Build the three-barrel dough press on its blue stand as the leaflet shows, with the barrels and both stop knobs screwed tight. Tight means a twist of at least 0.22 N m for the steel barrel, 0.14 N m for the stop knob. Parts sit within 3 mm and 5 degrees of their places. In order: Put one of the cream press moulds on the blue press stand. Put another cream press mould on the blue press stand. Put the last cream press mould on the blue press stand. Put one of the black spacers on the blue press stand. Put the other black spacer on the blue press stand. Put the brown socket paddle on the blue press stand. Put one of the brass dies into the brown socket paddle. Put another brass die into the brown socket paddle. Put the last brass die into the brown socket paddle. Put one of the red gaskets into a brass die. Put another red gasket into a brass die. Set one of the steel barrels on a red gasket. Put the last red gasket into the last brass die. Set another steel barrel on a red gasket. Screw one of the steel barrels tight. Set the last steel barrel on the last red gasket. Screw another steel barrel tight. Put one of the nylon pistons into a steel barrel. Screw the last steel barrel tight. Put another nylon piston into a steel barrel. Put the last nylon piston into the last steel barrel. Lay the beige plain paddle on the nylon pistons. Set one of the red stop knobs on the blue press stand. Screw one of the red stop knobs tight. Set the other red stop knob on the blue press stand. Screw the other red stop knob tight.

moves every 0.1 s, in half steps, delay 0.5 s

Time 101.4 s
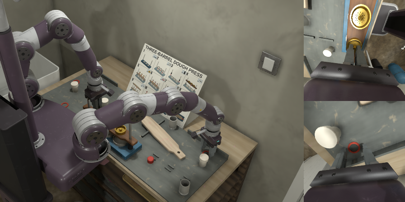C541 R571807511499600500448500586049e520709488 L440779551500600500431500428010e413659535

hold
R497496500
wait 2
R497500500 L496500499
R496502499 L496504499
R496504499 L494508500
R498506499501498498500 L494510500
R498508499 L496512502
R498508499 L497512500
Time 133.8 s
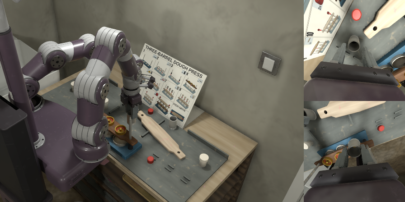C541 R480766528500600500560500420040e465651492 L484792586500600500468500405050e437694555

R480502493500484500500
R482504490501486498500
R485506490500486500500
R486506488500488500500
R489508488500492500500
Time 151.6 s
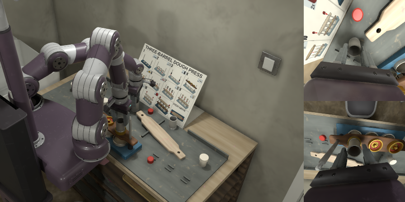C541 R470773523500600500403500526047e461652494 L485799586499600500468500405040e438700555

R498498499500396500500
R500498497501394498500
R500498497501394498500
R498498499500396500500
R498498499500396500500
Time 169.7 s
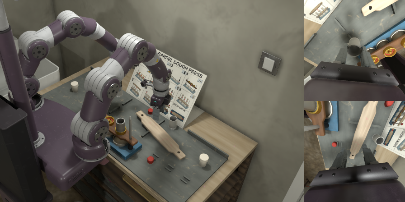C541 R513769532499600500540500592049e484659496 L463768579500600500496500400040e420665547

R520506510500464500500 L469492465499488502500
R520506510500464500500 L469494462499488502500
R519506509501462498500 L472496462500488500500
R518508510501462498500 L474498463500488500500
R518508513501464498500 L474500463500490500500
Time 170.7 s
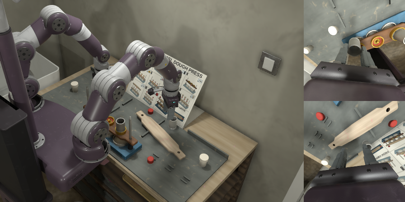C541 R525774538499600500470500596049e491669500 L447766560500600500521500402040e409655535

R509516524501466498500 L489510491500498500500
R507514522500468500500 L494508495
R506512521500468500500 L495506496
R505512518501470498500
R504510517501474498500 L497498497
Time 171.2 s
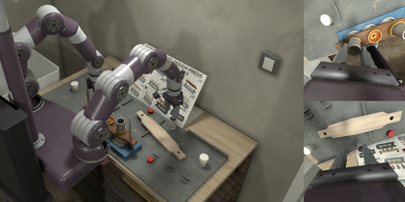C541 R529778545499600500437500578049e494677505 L441768552500600500529500404040e407654532

R505508515501476498500
R504510514500478500500
R504514511500482500500
R504516511501484498500
R502520507501486498500
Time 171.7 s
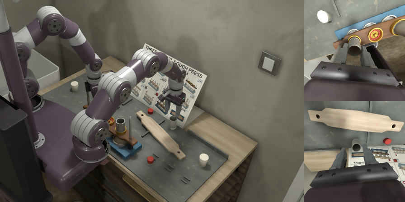C541 R531782551500600500417500555049e495683509 L440770552500600500530500404040e407654532

R502524504500488500500
R502524501500492500500
R500520500500494500500
R500514500501496498500
R500508500501496498500
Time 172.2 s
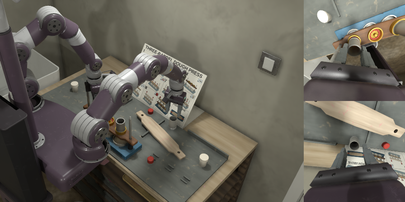C541 R532786554500600500408500540049e496688511 L440770551500600500530500404040e407654532

hold
hold
hold
R498500499 L498500499
R498504499 L498502499
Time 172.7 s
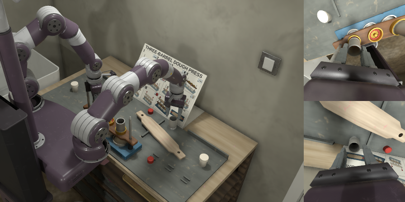C541 R533792555500600499406500533049e497693512 L440770551500600500530500404040e407654532

R498512499 L498504499
R498518499 L498504499
R498518499 L498504499
R498516499 L497504497
R497514500 L497502497
R497510500
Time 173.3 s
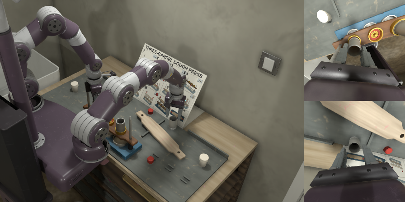C541 R533793555500600500405500532049e497695513 L440771551500600500530500404040e408655532

R498506499
R498504496501500498487
hold
R498498499 L498498499
hold
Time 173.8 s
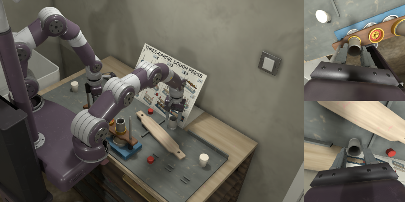C541 R533799555500600500405500532049e498699513 L440772551500600500530500404040e408656533

hold
hold
hold
L498498499500510500500
L498498499500526500500
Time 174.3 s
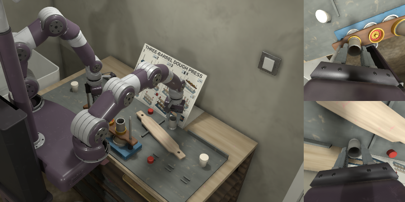C541 R533800555500600500405500532040e498699513 L440772551500600500530500404040e408656533

L498500499500550500500
L498500499500570500500
L498500499500586500500
L498500499500596500500
L498500499500600500500
L498500499500600500500
L498500499500602500500
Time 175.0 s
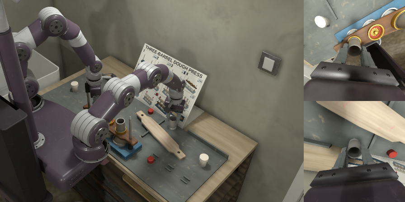C541 R533800555500600500405500532040e498699513 L440772551500600500502500400040e408656533

L498500499500602500500
L500500500500600500500
L500500500500600500500
L500500500500602500500
L498500499501602498500
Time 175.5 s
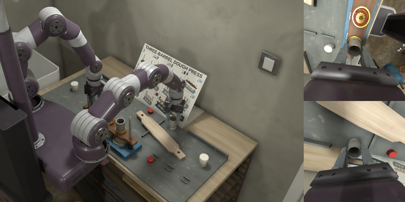C541 R533800555500600500405500532040e498699513 L440772551500600500422500437040e409656533

L498500499501602498500
L500500500500602500500
L500500500500600500500
L500500500500600500500
L500500500500602500500
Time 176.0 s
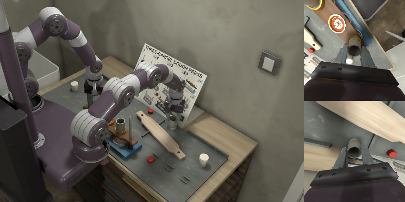C541 R533800555501600500405500532040e498699513 L440773551499600500402500518040e409656533

L498500499500602500500
L500500497501600498500
L500500497501600498500
L500500497500602500500
L501500498500602500500
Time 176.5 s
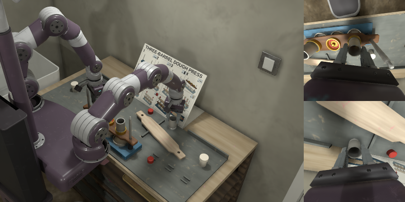C541 R533800555500600500405500532040e498699513 L440773551500600500458500591040e409655533

L501500498500600500500
L501500498500600500500
L500500497500602500500
L500500497501602498500
L500500497500602500500
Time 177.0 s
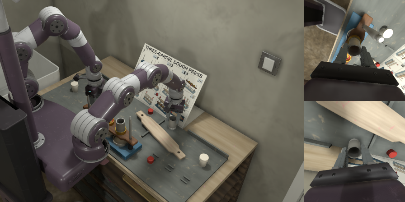C541 R533800555501600500405501532040e498699513 L440773551500600500559500581040e409655533

L500500497500600500500
L500500497500592500500
L500500497500580500500
L500500497500558500500
L498500499500536500500
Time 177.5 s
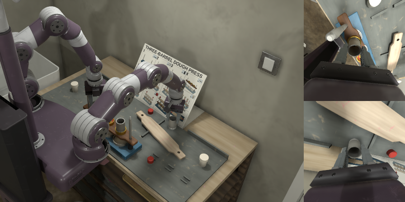C541 R533800555500600500405500532040e498699513 L440773551500600500600500508040e409655533

L498500499500516500500
hold
R498498499500500500500 L498500499500500500500
hold
L498500499500500500514
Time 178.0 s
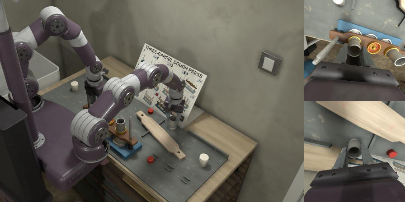C541 R533800555500600500405500532040e498699513 L440773551500600500574500433040e410655533

L498500499500500500507
hold
hold
L498498499500498500500
L498498499500486500500
L498498499500468500500
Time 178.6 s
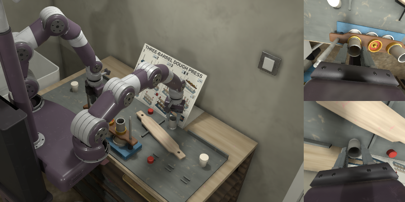C541 R533800555500600500405500532040e498699513 L440773551500600500571500430054e410655533

L498500499500442500500
L498500499500418500500
L498498499501404498500
L498498499501398498500
L498498499500394500500
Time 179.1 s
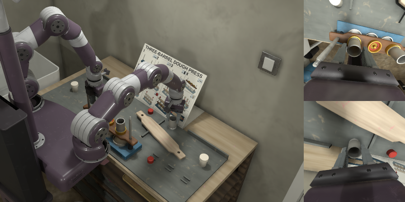C541 R533800555500600500405500532040e498699513 L440773551500600500579500439047e410655533

L498498499500394500500
L498498499500394500500
L498498499500394500500
L498498499500394500500
L498498499500394500500
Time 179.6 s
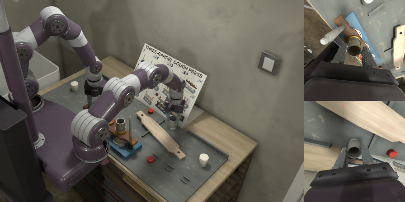C541 R533800555500600500405500532040e498699513 L440773551500600500597500523047e410655533

L498498499500394500500
L498498499500394500500
L497498497500394500500
L497498497500394500500
L498498499500394500500
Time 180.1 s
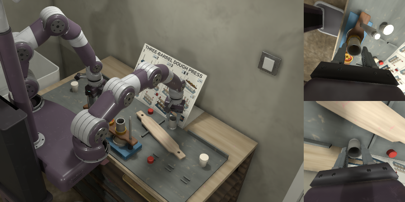C541 R533800555500600500405500532040e498699513 L440773551500600500532500595047e410655533

L498498499500394500500
L497498500500392500500
L497500500501394498500
L498500499501394498500
L500498497500394500500
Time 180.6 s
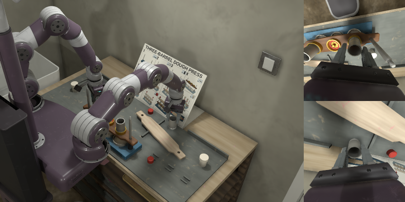C541 R533800555500600500405500532040e498699513 L440773551499600500438499578047e410655533

L498498499500394500500
L498498499501394498500
L498498499501394498500
L498498499500394500500
L497498500500394500500
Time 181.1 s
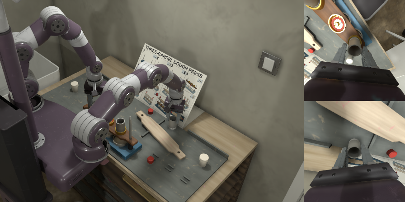C541 R533800555500600500405500532040e498699513 L440773551499600500400499499047e410655533

L497498500501394498500
L498498499501400498500
L497498497500410500500
L498498499500432500500
L498498499500456500500
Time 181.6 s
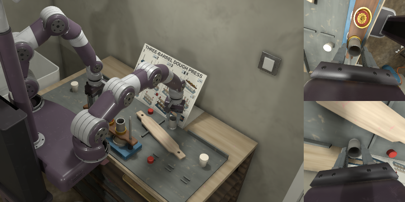C541 R533800555500600500405500532040e498699513 L440773551499600500448500415047e410655533

L498498499501478498500
hold
L498498499500500500500
L498498499500502500489
hold
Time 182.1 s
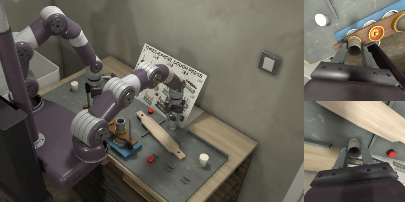C541 R533800555500600500405500532040e498699513 L440772551500600500524500403047e410655533

L498500499500500500500
hold
L498500499500502500500
L498500499500512500500
L498500499500526500500
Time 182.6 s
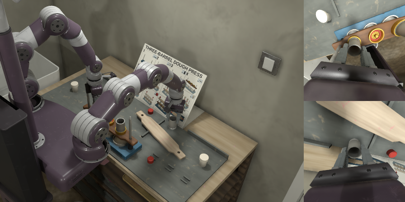C541 R533800555500600500405500532040e498699513 L440772551500600500530500405040e410655533

L498500499500548500500
L498500499500570500500
L498500499500586500500
L498500499500596500500
L498500499500600500500
L498500499500602500500
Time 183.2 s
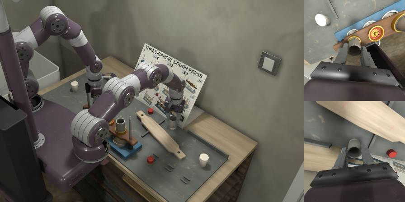C541 R533800555500600500405500532040e498699513 L440772551500600500516500401041e410655533

L497500500500602500500
L499500502500600500500
L499500502500600500500
L499500502500602500500
L500500500501602498500
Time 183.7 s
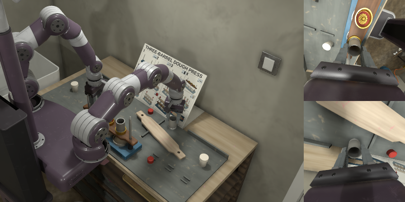C541 R533800555500600500405500532040e498699513 L440772551500600500429500430041e410655533

L498500499501600498500
L498500499500600500500
L500500500500602500500
L500500500500602500500
L500500500500602500500
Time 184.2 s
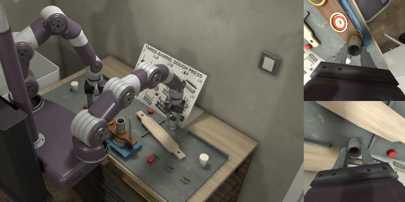C541 R533800555500600500405500532040e498699513 L440772551500600500402500518041e410655534

L501500498500600500500
L501500498501600498500
L500500497501602498500
L501500498500602500500
L501500498502602501500
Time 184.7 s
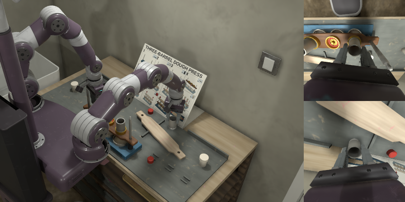C541 R533800555500600500405500532040e498699513 L440773551500600499459500591041e410655534

L500500497501600498500
L500500497501600498500
L500500497500602500500
L500500497500602500500
L500500497500602500500
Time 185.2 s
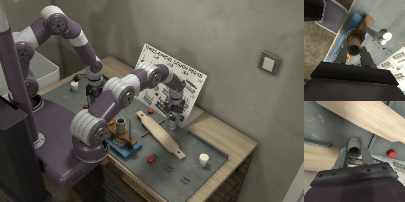C541 R533800555500600500405500532040e498699513 L440773552499600500542501591041e410655534

L500500497500602500500
L500500497500600500500
L500500497500590500500
L500500497500578500500
L498500496500558500500
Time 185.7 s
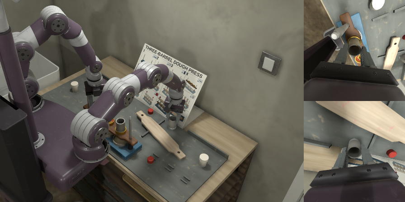C541 R533800555500600500405500532040e498699513 L440773552500600500600500508041e410655534

L498500496500538500500
L500500497499518502500
hold
L498500499500500500500
hold
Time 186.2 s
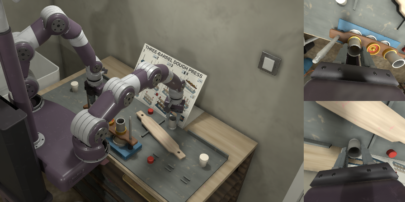C541 R533800555500600500405500532040e498699513 L440773552500600500579500439041e410655534

L497500497500498500514
L498500499500498500507
hold
L498498499
L498498499500498500500
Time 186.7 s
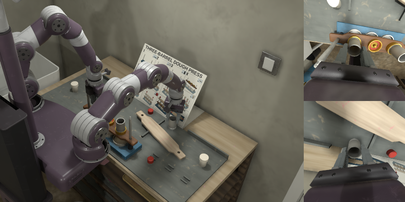C541 R533800555500600500405500532040e498699513 L440773552500600500571500430041e411655534

L498498499500486500500
L498498499501470498500
L498498499501442498500
L497498497500418500500
L498498499500404500500
L498498499500398500500
